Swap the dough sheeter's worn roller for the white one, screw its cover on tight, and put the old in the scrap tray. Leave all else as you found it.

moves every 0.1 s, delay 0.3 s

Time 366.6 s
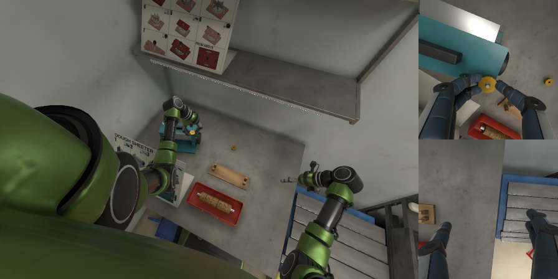C557 R612699314507598516596497472126t500425646i512574647m488574647e571653232 L481701392501600500600499510020t500520644i512482646m488483646e461647304 E526557

L499498499500520500500t500470484i500525488m500522490
L499498499500518500500t500467482i500528487m500525489
L499498499500514499500
L499498499500509499500
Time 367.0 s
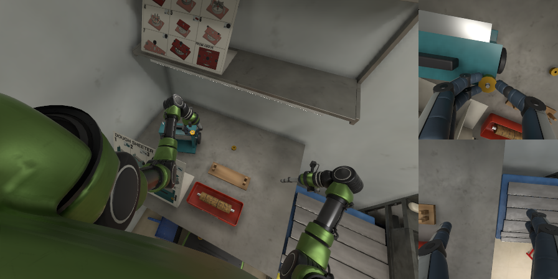C557 R612699314507598516596497472126t500425646i512574647m488574647e571653232 L481701392501600500599499489020t500520644i512482646m488483646e461645307 E526557

hold
hold
hold
L500498499500504500500
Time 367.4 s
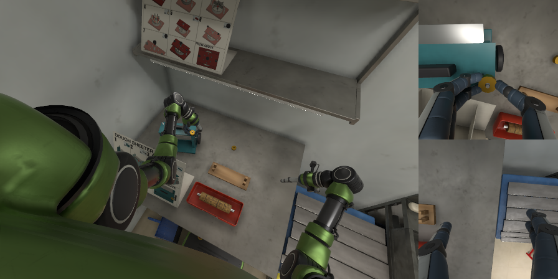C557 R612699314508598516596497472126t500425646i512574647m488574647e571653232 L481701392501600500597499476020t500520644i512482646m488483646e461644310 E526557

L500498499500508500500
L500498499500513500500
L499498499500516500500t500472486i500524489m500521491
L499498499500519500500t500477490i500520492m500517494
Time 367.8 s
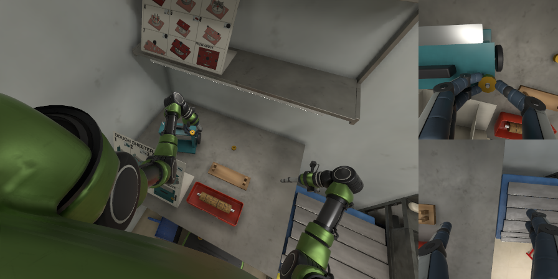C557 R612699314507598516596497472126t500425646i512574647m488574647e571653232 L481701392501600500596499474020t500520644i512482646m488483646e461644310 E526557

L499498498500519500500t500475489i500522491m500518493
L500498498500517500500t500472486i500524489m500521491
L500498498500514500500t500469483i500527487m500524489
L500498498500509500500t500473488i500523490m500520492
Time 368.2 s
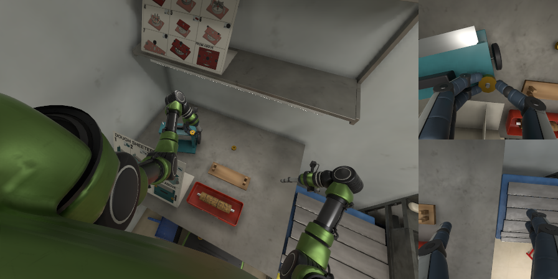C557 R612699314507598516596497472126t500425646i512574647m488574647e571653232 L481701392501600500588499453021t500520644i512482646m488483646e462642314 E526557

Lt500477490i500521491m500517493
hold
hold
hold
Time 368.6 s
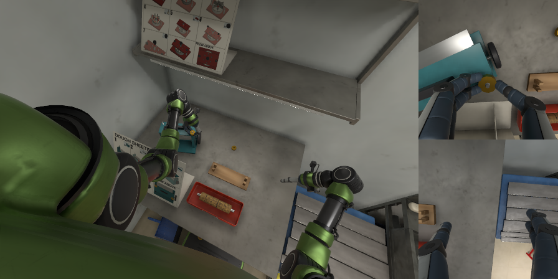C558 R612699314508598516596497472126t500425646i512574647m488574647e571653232 L481701392501600500582499443021t500520644i512481646m488483646e463641315 E526557

hold
hold
L500497498
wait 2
Lt500481492i500517493m500514494
Lt500493498i500506498m500505498
Lt500501500i500499500m500499500
Lt500502500i500498500m500498500
Lt500503500i500498500m500497500
Lt500504500i500497500m500497500
Lt500507500i500493500m500492500
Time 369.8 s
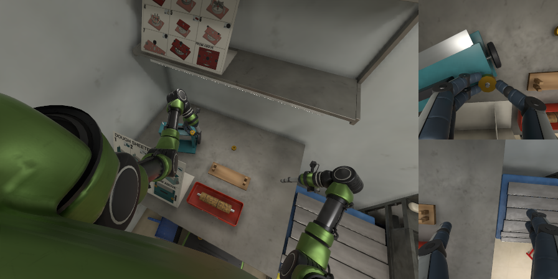C558 R612699314508598516596497472126t500425646i512574647m488574647e571653232 L481701392501600500582499443024t500521645i512479646m488481646e463641315 E526557

hold
Lm500494500
hold
L500499499500499500500t500501500
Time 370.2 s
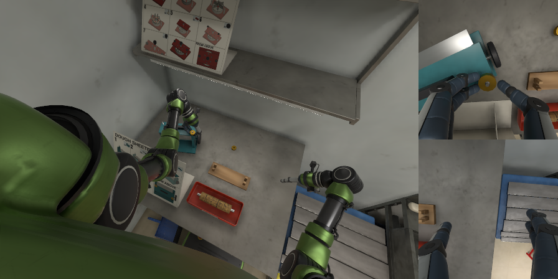C557 R612699314508598516596497472126t500425646i512574647m488574647e571653232 L481701392501600500582499442035t500527645i512474646m488476646e463641316 E526557

L499499499500492500500
L499499500500484500500
L499499500500473500500
L500499500500464500500
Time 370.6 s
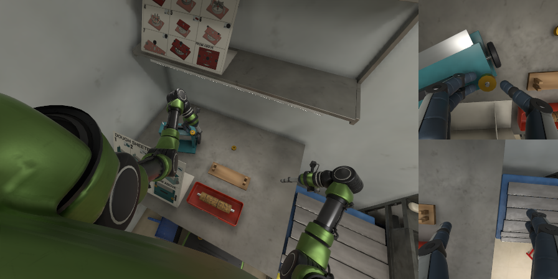C557 R612699314508598516596497472126t500425646i512574647m488574647e571653232 L481701392501600500582499443041t500530645i512471646m488471646e463641315 E526557

L500499499500459500500
L500499498501457500500
L500499498501457500500
L500499498501457500500
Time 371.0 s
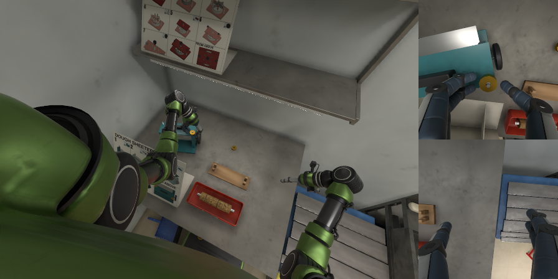C557 R612699314508598516596497472126t500425646i512574647m488574647e571653232 L481701392501600500594499466041t500530645i512471646m488471646e462643312 E526557

L500499499501457500500
L500500499501457500500
L500500499501457500500
L500499499500457499500
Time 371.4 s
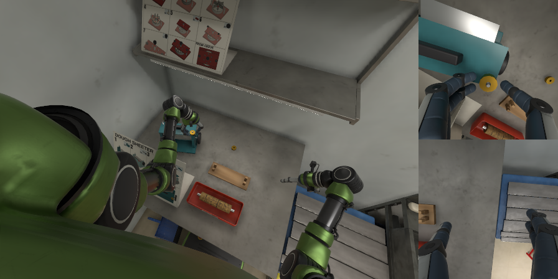C557 R612699314508598516596497472126t500425646i512574647m488574647e571653232 L481701392501600500597499522041t500530645i512471646m488471646e461648301 E526557

L500499499501456500500
L500499499501458500500
L501499499501464500500
L500499500501473500500
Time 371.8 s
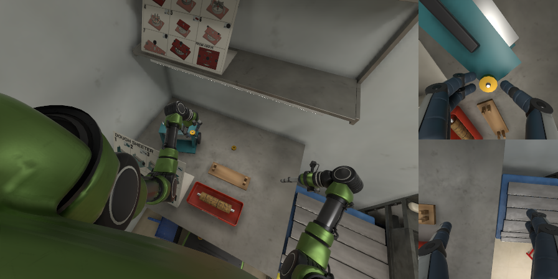C557 R612699314508598516596497472126t500425646i512574647m488574647e571653232 L481701392501600500574499567041t500530645i512471646m488471646e462651294 E526557

L500499500500483500500
L500499500500492500500
hold
hold
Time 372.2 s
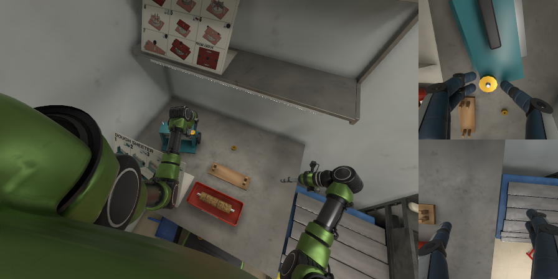C557 R612699314508598516596497472126t500425646i512574647m488574647e571653233 L481701392500600501544499590041t500530645i512471646m488471646e463651291 E526557

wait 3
L499500498
L499501498
hold
hold
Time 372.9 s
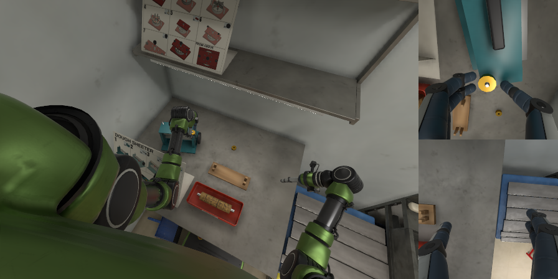C557 R612699314508598516596497472126t500425646i512574647m488574647e571653232 L481700392500600501538499593041t500530645i512471646m488471646e463651291 E526557

hold
Lt500497500i500504500m500503500
Lm500504500
Lt500496500i500504500m500504500
Lt500496500i500504500m500504500
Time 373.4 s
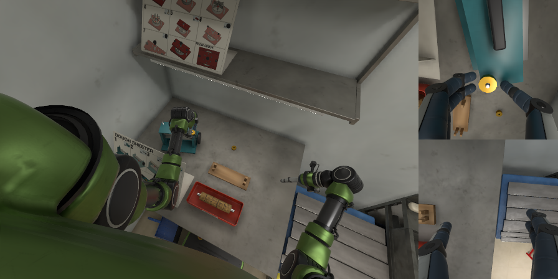C557 R612699314508598516596497472126t500425646i512574647m488574647e571653232 L481701392500600501538499593041t500530645i512471646m488471646e463652290 E526557

Lt500497500i500504500m500504500
Lt500497500i500504500m500504500
Lt500497501i500504501m500504501
Lt500497501i500504501m500504501
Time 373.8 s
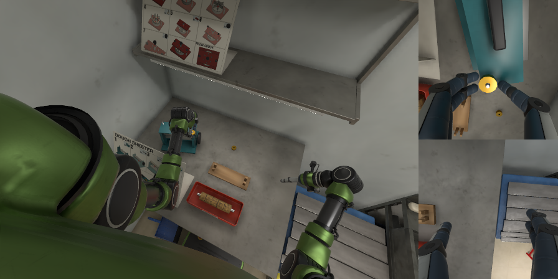C557 R612699314508598516596497472126t500425646i512574647m488574647e571653232 L481701392500600501538499593032t500525645i512476646m488476646e463652290 E526557

Lt500501500i500505500m500505500
Lt500502500i500506500m500501500
Lt500492498i500506498m500506498
Lt500477491i500516493m500517493
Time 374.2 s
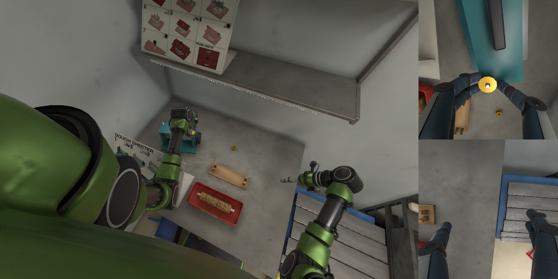C557 R612699314508598516596497472126t500425646i512574647m488574647e571653232 L481701392500600501538499593026t500523646i512480647m488480647e463652290 E526557

Lt500472487i500521490m500522491
Lt500474488
hold
L501498499500504500500
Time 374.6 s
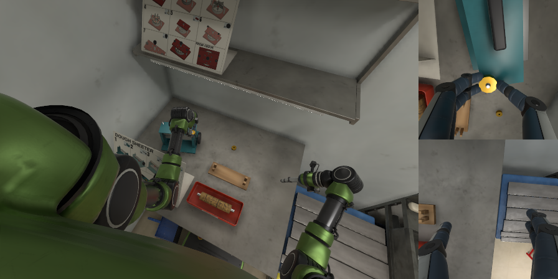C557 R612699314508598516596497472126t500425646i512574647m488574647e571653232 L481701392500600501538499593021t500521644i512483646m488482646e463651290 E526557

L501498499501508500500
L501498499501513500500
L500498499501516500500t500472487i500523490m500524490
L500498499500518500500t500469484i500525488m500527488
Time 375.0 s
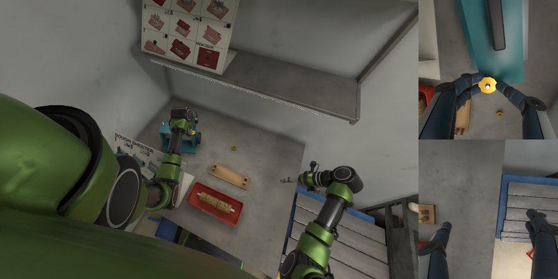C557 R612699314508598516596497472126t500425646i512574647m488574647e571653232 L481701392500600501541499591021t500521644i512483646m488482646e463651291 E526557

L500498499500518500500t500474488i500521490m500523490
L501499499500516500500t500476489i500520491m500521491
L501499499501513499500
L501498499501508499500
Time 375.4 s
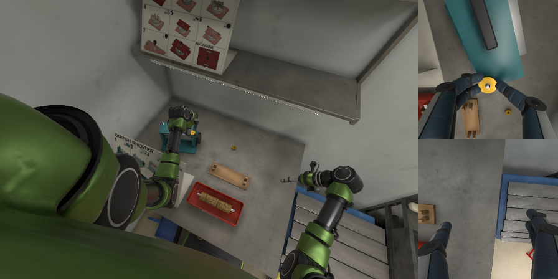C557 R612699314508598516596497472126t500425646i512574647m488574647e571653232 L481701392500600501558499582020t500520644i512484646m488482646e463651292 E526557

Lt500472487i500522490m500524489
L501499499500501500500t500469484i500525488m500527487
Lt500472487i500522490m500524489
Lt500469484i500525488m500527487
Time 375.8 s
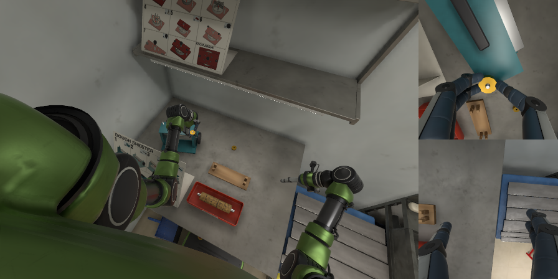C557 R612699314508598516596497472126t500425646i512574647m488574647e571653232 L481701392501600501567499574021t500520644i512484646m488482646e463651293 E526557

Lt500467482i500528487m500529486
L500498498500502500500
L500498498500506500500
L501498498500510500500
L501498498500514500500t500469484i500525488m500528487
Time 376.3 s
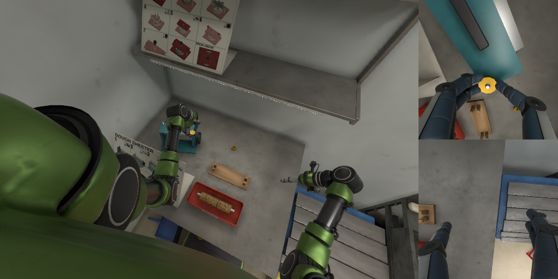C557 R612699314508598516596497472126t500425646i512574647m488574647e571653232 L481701392500600501567499574020t500520644i512484646m488482646e463651293 E526557

L501498498501517500500t500474488i500521491m500523490
L501498498501518499500t500471486i500523489m500526488
L501499498500517499500t500468483i500526487m500528486
L501499498500515499500t500467482i500527487m500529486
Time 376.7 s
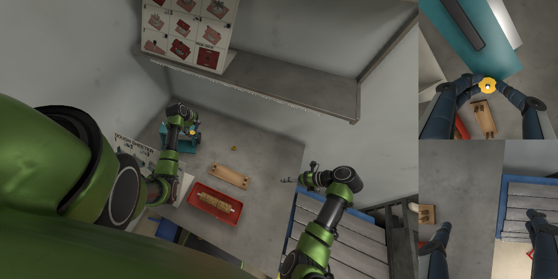C558 R612699314508598516596497472126t500425646i512574647m488574647e571653232 L481701392500600500575500566020t500520644i512484646m488482646e462650295 E526557

L500498498500511500500
hold
hold
hold
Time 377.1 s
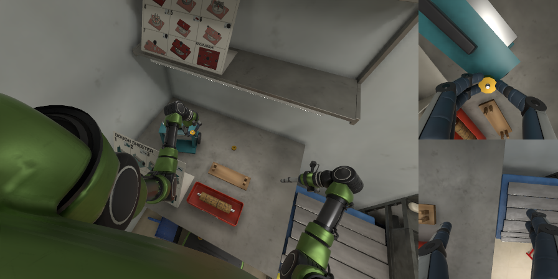C557 R612699314508598516596497472126t500425646i512574647m488574647e571653232 L481701392501600501587499550020t500520644i512484646m488482646e462649297 E526557

L501498498500504500500
L501498498500508500500
L501498498500513499500
L500498498500516499500
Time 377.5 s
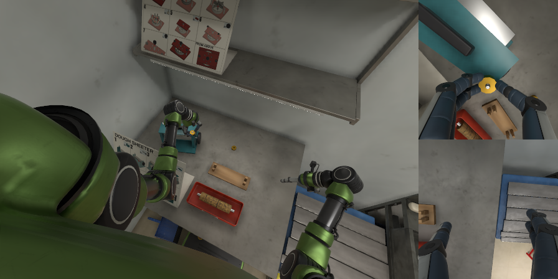C558 R612699314508598516596497472126t500425646i512574647m488574647e571653232 L481701392500600501588499547020t500520644i512484646m488482646e462649298 E526557

L500498498500518500500t500469484i500525488m500528487
L500498498500518500500i500526488
L500498498500516500500t500467482i500527487m500529486
L500498497500513499500
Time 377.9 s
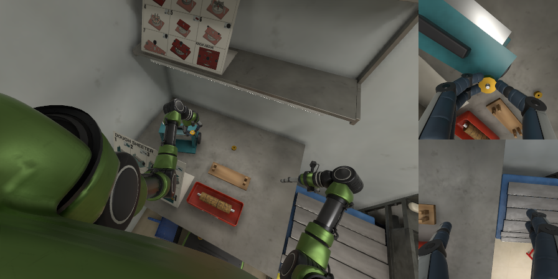C558 R612699314508598516596497472126t500425646i512574647m488574647e571653232 L481701392501600500593499536020t500520644i512484646m488482646e462649299 E526557

L500498498500508499500
hold
hold
hold
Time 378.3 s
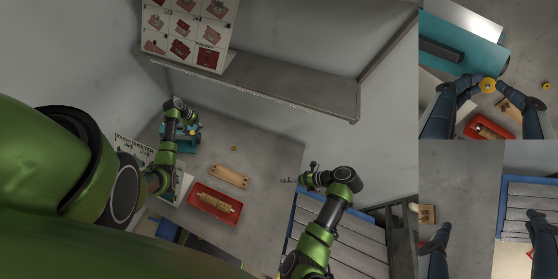C558 R612699314508598516596497472126t500425646i512574647m488574647e571653232 L481701392501600500599499516020t500520644i512484646m488482646e461647303 E526557

L500498498500504500500
L500498498500508500500
L500498498500513500500
L500498497501516500500
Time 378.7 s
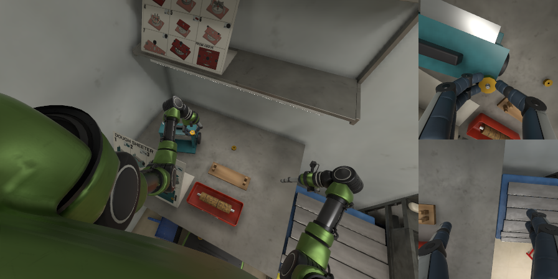C558 R612699314508598516596497472126t500425646i512574647m488574647e571653232 L481701392501600500599499513020t500520644i512484646m488482646e461647303 E526557

L500498497500518500500
L500498497500518500500
L500498498500516499500
L500498497500513499500
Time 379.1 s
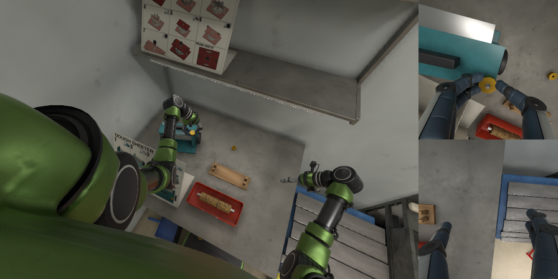C558 R612699314508598516596497472126t500425646i512574647m488574647e571653232 L481701392501600500600499496020t500520644i512484646m488482646e461646306 E526557

hold
L499498498500505500500
hold
L499498498500501500500
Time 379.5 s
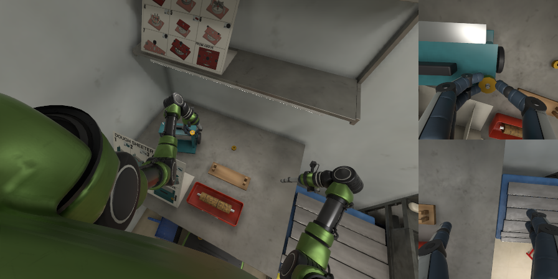C558 R612699314508598516596497472126t500425646i512574647m488574647e571653232 L481701392501600500598499481020t500520644i512484646m488482646e461644308 E526557

hold
hold
L499498497500504500500
L499498497500508500500
L499498497500513500500
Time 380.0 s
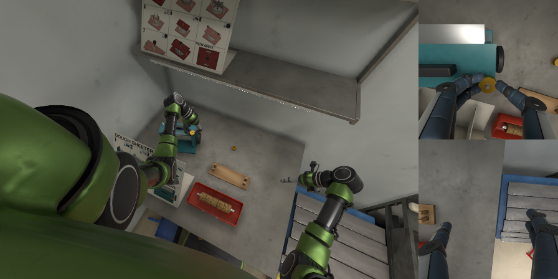C558 R612699314508598516596497472126t500425646i512574647m488574647e571653232 L481701392501600500598499479020t500520644i512484646m488482646e461644309 E526557

L499498497500516500500
L499498497500518500500
L499498497500518500500
L499498497500517500500
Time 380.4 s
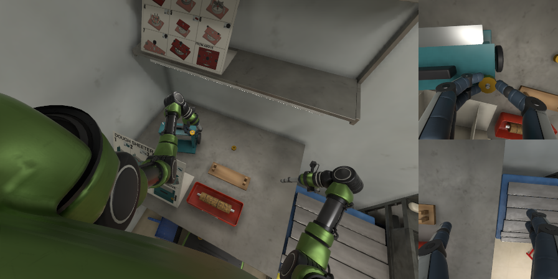C558 R612699314507598516596497472126t500425646i512574647m488574647e571653232 L481701392501600500595499470020t500520644i512484646m488482646e461643311 E526557

L499498497500514500500
L499498497499510500500
hold
hold
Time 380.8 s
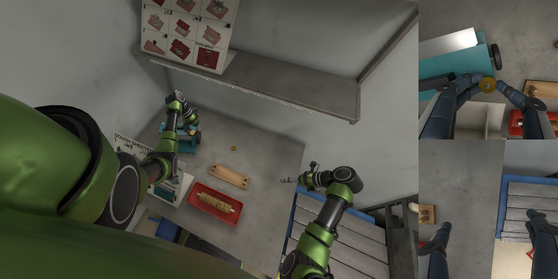C558 R612699314507598516596497472126t500425646i512574647m488574647e571653232 L481701392501600500588499452020t500520644i512484646m488482646e462642313 E526557

hold
L499498497500501500500t500474488i500522491m500523490
Lt500491497i500508498m500508498
Lt500501500i500499500m500499500
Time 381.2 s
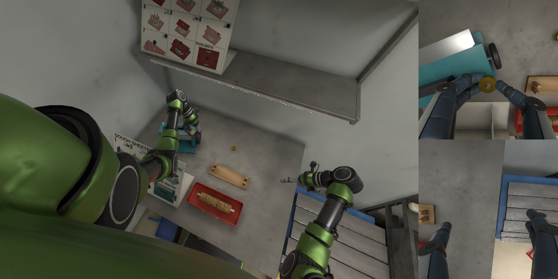C558 R612699314508598516596497472126t500425646i512574647m488574647e571653232 L481701392501600500585499448021t500520644i512483647m488482646e462641314 E526557

Lt500502500i500498500m500498500
L499499498t500502500i500498500m500497500
Lt500503500i500497500m500496500
Lt500509500i500490499m500492500
Li500490499
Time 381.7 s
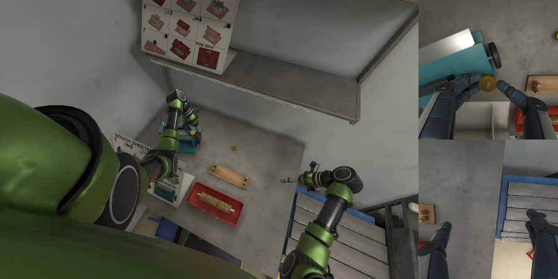C557 R612699314508598516596497472126t500425646i512574647m488574647e571653232 L481701392501600500585499447026t500523645i512480647m488480647e462641315 E526557

Lt500504501i500493500m500495500
Lt500500501i500498500
L500499499500499500500
L500499499500492500500m500499500
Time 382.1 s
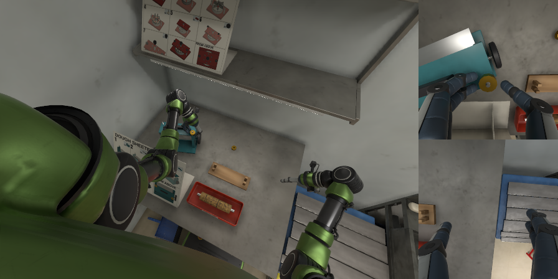C557 R612699314508598516596497472126t500425646i512574647m488574647e571653232 L481701392501600499585499447042t500531645i512472647m488473647e462641315 E526557

L500499500500484500500
L499499499500474500500
L500499499501467500500
L500499499501462500500
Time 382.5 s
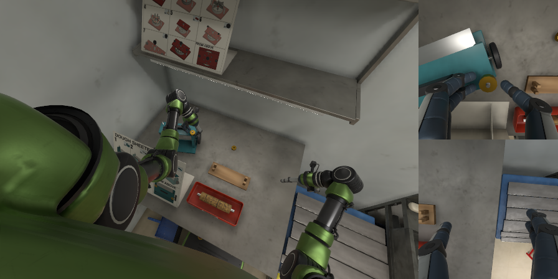C557 R612699314508598516596497472126t500425646i512574647m488574647e571653232 L481701392501600499587499451042t500530646i512471647m488471647e462641315 E526557

L500499498501461500500
L500499499500461500500
L500499499500461500500
L500499499501461500500
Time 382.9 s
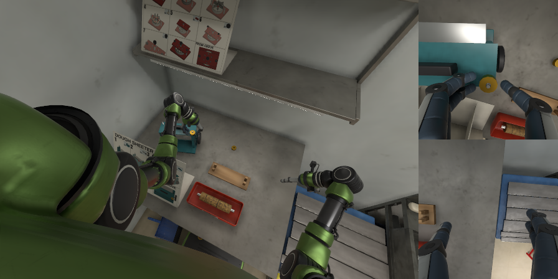C557 R612699314508598516596497472126t500425646i512574647m488574647e571653232 L481701392501600500600499493042t500530646i512471647m488471647e461645307 E526557

L500500499501460500500
L500499498501460500500
L500499499501461500500
L500499498501461500500
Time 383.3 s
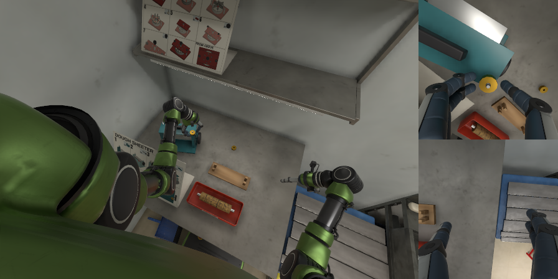C557 R612699314508598516596497472126t500425646i512574647m488574647e571653232 L481701392500600500595500533042t500530646i512471647m488471647e461648302 E526557

L500499499501462500500
L500499499501467500500
L500499500501474500500
L500500500500484500500
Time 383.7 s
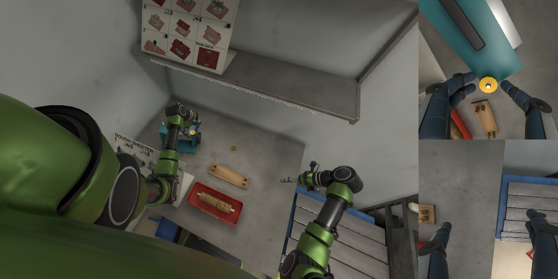C557 R612699314508598516596497472126t500425646i512574647m488574647e571653232 L481701392500600501570499572042t500530646i512471647m488471647e462650294 E526557

hold
hold
hold
hold
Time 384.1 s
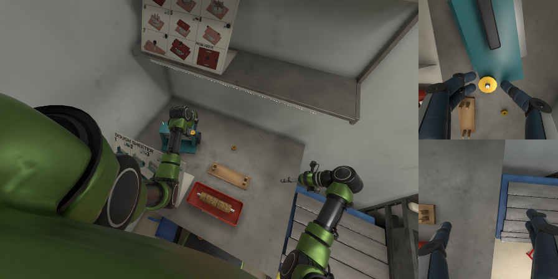C557 R612699314508598516596497472126t500425646i512574647m488574647e571653233 L481701392500600501546499589042t500530646i512471647m488471647e463651291 E526557

Lt500495500i500505500m500505500
hold
Lt500495500i500505500m500505500
Lt500495500i500505500m500505500
Lt500495500i500505500m500505500
Lt500495500i500505500m500505500
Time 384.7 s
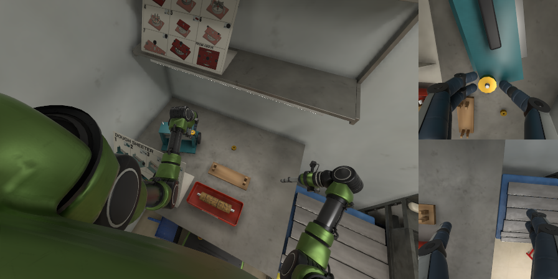C557 R612699314508598516596497472126t500425646i512574647m488574647e571653232 L481701392500600501546499589036t500527646i512474647m488474647e463651291 E526557

Lt500497500i500505500m500505500
Lt500500499i500505500m500501500
Lt500492497i500505498m500506498
Lt500478491i500515494m500517494
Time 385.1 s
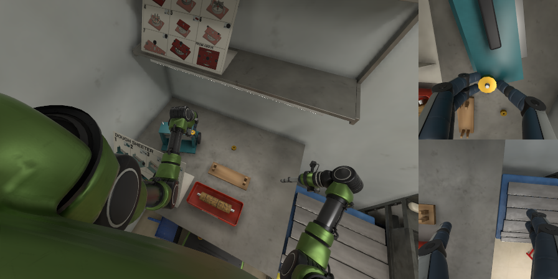C557 R612699314508598516596497472126t500425646i512574647m488574647e571653232 L481701392500600501546499589025t500522646i512480647m488479647e463651291 E526557

Lt500466482i500524488m500526488
Lt500464479i500527487m500529486
L500498498500502500500t500465480
L500498498501506500500t500466481
L500498498501510500500
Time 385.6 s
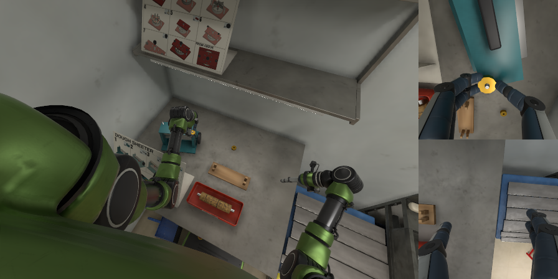C557 R612699314508598516596497472126t500425646i512574647m488574647e571653232 L481701392500600501546499589020t500519644i512482646m488481646e463651291 E526557

L500498498501515500500
L500498498500516500500
L500498498500516499500
L500498498500512499500
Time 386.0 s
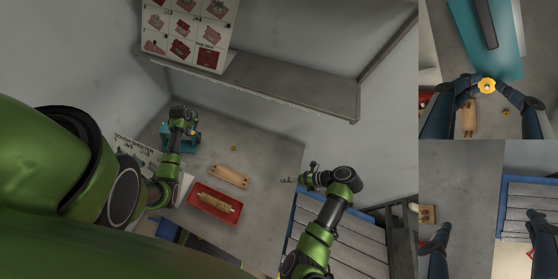C558 R612699314508598516596497472126t500425646i512574647m488574647e571653232 L481701392500600501553499585020t500519644i512482646m488481646e463651291 E526557

hold
hold
hold
hold
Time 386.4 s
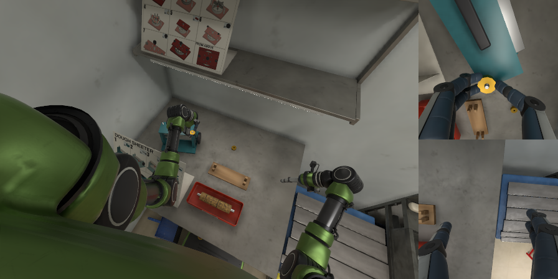C558 R612699314508598516596497472126t500425646i512574647m488574647e571653232 L481701392501600501564499577021t500519644i512481646m488481646e462651293 E526557

L499498498500505500500
L499498498500509500500
L499498498501513500500
L498498499501514500500i500529486m500526487
L498498500501514500500
